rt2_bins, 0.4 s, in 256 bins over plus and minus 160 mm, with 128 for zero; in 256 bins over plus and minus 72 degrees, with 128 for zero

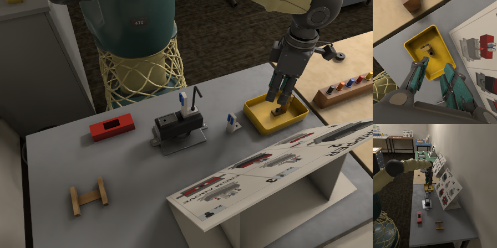R 704 273 112, 0 0 -100, 79 -62 0, 38. Camera 1069 -88 601, -55 17 -81, 30 96 0

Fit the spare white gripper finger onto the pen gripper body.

0 129 117 128 128 128 100 168
